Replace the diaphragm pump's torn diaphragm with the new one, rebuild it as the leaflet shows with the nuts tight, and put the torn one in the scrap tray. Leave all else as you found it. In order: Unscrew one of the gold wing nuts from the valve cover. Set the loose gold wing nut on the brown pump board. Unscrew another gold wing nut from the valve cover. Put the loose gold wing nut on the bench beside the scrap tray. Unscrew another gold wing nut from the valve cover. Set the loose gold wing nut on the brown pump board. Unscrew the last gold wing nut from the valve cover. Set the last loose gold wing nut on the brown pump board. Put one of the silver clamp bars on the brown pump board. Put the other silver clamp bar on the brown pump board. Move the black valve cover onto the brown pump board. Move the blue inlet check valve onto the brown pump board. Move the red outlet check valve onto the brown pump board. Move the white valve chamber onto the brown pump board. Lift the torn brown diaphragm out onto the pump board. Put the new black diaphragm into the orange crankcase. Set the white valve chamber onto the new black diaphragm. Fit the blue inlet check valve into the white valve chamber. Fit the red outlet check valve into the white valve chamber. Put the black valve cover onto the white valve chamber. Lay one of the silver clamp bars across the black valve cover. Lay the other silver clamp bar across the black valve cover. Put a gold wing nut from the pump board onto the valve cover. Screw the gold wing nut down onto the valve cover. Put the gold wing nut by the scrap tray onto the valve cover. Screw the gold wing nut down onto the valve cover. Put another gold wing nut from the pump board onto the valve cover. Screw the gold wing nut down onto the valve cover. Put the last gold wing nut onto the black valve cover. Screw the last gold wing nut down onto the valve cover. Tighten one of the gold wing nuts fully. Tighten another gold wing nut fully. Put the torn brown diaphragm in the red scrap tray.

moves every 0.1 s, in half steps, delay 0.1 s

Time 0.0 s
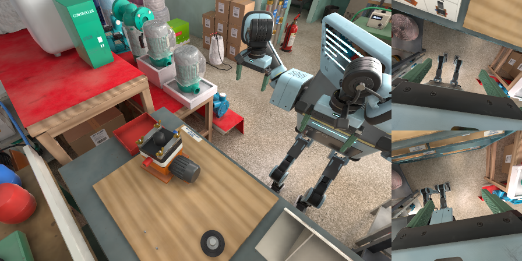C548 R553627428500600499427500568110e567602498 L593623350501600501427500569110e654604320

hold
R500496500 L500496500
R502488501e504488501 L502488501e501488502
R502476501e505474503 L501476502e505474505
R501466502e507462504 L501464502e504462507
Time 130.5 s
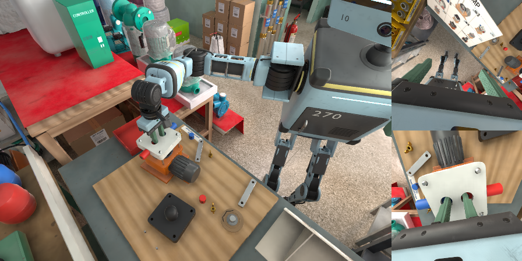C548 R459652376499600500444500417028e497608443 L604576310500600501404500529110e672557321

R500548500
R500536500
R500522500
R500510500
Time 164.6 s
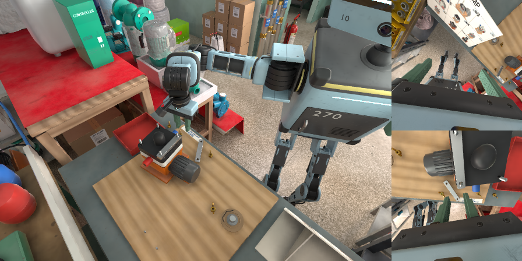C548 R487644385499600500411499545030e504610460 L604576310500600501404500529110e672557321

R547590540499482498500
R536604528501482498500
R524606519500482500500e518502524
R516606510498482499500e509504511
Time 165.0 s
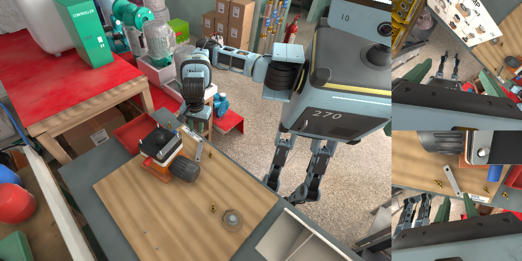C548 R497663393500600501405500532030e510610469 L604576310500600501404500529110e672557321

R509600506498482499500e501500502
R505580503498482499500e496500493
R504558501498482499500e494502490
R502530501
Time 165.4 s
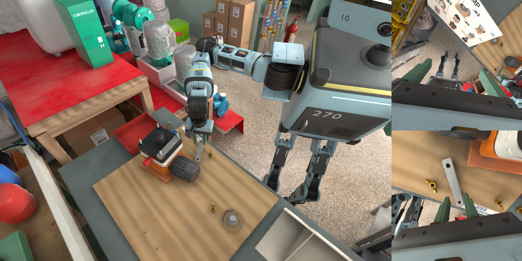C548 R498683394500600500402500519030e510610468 L604576310500600501404500529110e672557321

R500508500500496500500
hold
hold
R499510502500502500500
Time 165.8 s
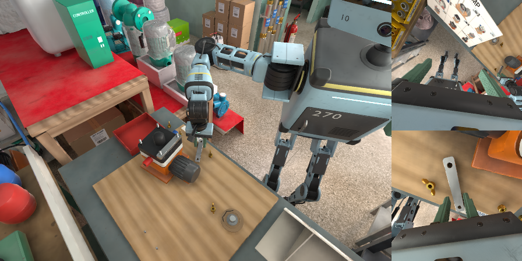C548 R498685394500600500401500515030e510610468 L604576310500600501404500529110e672557321

R499520504
R499520504
R499516502
hold
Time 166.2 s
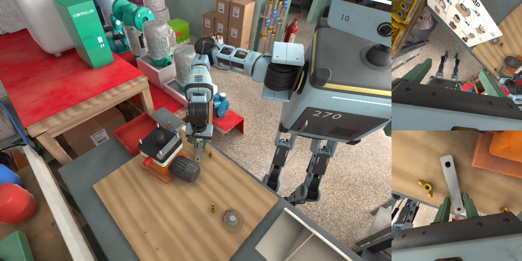C548 R498689395500600500401500516030e509610468 L604576310500600501404500529110e672557321

hold
hold
R500500500500500500470
hold
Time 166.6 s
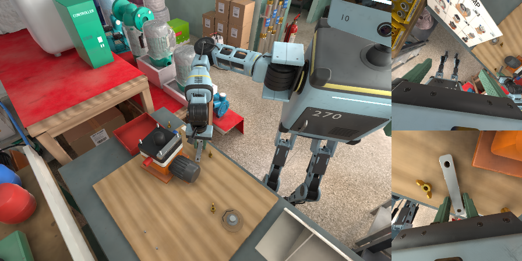C548 R498689395500600500401500516026e509610467 L604576310500600501404500529110e672557321

hold
hold
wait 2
R500472500500504500500
R498440499500510500500e511502513
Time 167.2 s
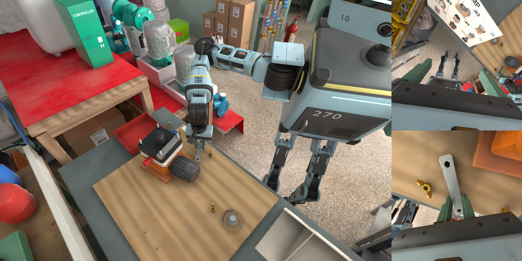C548 R498689395500600500401500516021e510610468 L604576310500600501404500529110e672557321

R498412499500512500500e514504518
R496398501500512500500e511504513
R494390500502512501500e504500507
R490390499502512501500e497500497
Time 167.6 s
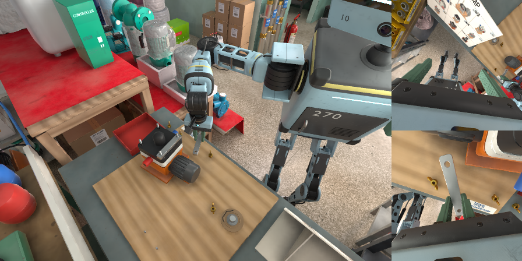C548 R497669395500600499403500525021e512610471 L604576310500600501404500529110e672557321

R484390498502514501500e489500487
R474392497502514501500e483486479
R458398493501514498500e480468474
R441408488501514498500e479452470
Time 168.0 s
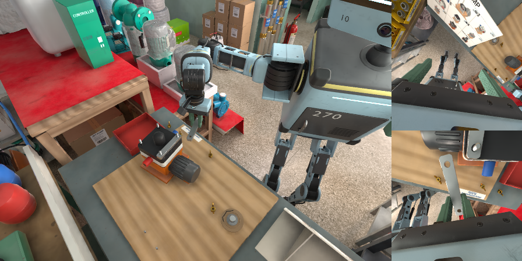C548 R493646394500600500406500535021e509607467 L604576310500600501404500529110e672557322

R421432485502512501500e477450461
R404456480499512502500e477458456
R394482480499514502500e474478451
R387500480499514502500
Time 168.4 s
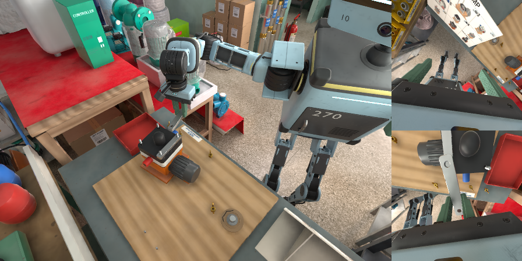C548 R476633391501600500410501544021e504599458 L604576310500600501404500529110e672557321

R394520480499514502500
R406532481499514502500
R435542489501512502500
R466544495501512502500
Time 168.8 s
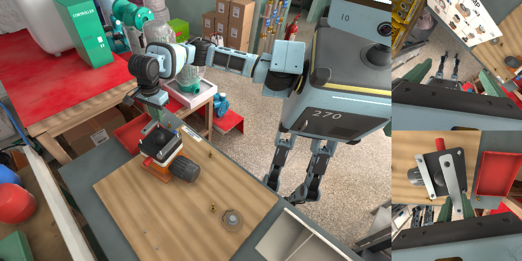C548 R455637388501600500415501553021e499602447 L604576310500600501404500529110e672557321

R488528499
hold
hold
R500502500
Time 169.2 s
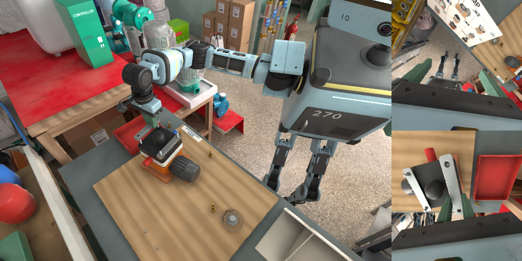C548 R452642387500600500417500556021e499602447 L604576310500600501404500529110e672557321

hold
R499508502
R499516502499500502500
R499518502
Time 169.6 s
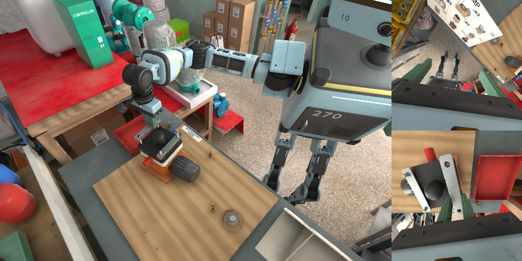C548 R452643388500600500417500556021e499602448 L604576310500600501404500529110e672557321

R500514500
R500512500
R500512500
R500508500500502500500
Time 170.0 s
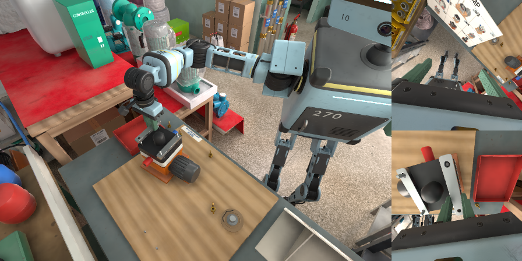C548 R452647388499600500417499556021e499601449 L604576310500600501404500529110e672557321

hold
hold
hold
R500514500
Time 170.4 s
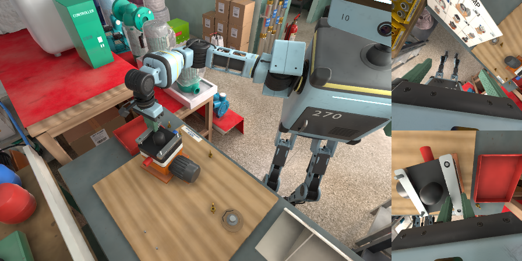C548 R452647388499600500418499557021e499601449 L604576310500600501404500529110e672557321

R500528500
R500528500
R500520500
R500510500
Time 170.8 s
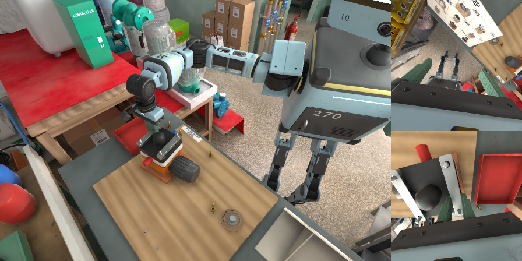C548 R452652388499600500418499557021e499601449 L604576310500600501404500529110e672557321

hold
hold
R500506500500500500515
R500506500500500500509
hold
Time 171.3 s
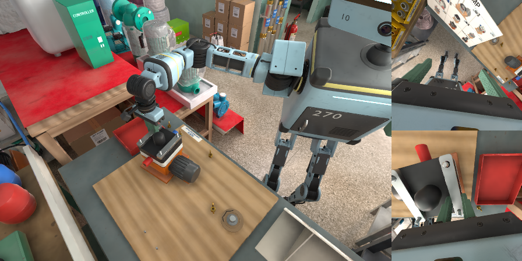C548 R452653388499600500418499557032e499601449 L604576310500600501404500529110e672557321

hold
hold
hold
R501468498500496500500
R505432497500492500506
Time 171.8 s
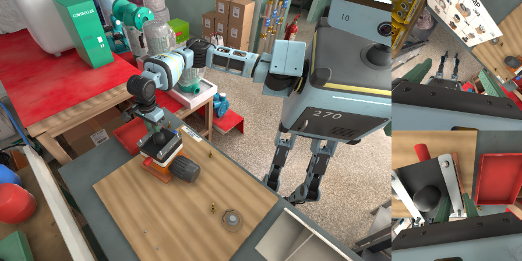C548 R452651388499600500417499556030e499601449 L604576310500600501404500529110e672557321

R517410498500486500500
R532412498502482501500
R555434496502482501500
R576464494500482500500e509498521
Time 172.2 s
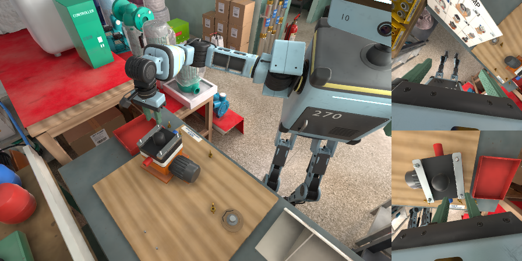C548 R459633387499600500411499546036e499600449 L604576310500600501404500529110e672557321

R591498493501482498500
R597526493501484498500
R595548495501484498500
R589560493501482498500
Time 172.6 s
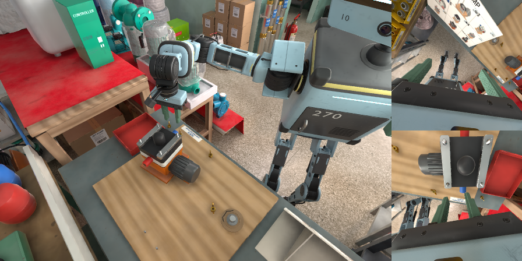C548 R479636385499600500406499534036e503599456 L604576310500600501404500529110e672557321

R583570493499482498500
R579576492499482498500
R574578495499482498500e505506505
R568582495501482498500
